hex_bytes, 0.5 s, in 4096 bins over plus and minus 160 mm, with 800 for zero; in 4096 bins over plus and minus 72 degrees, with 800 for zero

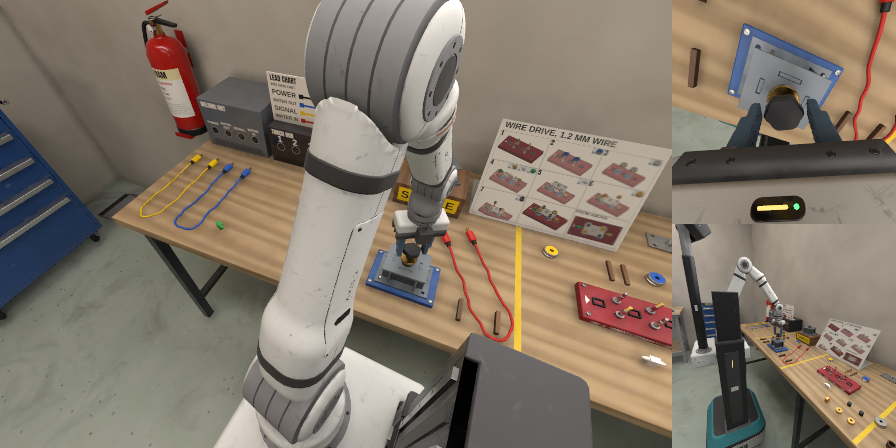R 186 588 442, 1 100 1, 100 -1 8, 52. Base. Head -64 48. Camera 720, 0 75 67, 100 0 0

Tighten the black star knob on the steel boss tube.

8017FF7FE8007FF198880800800800800800
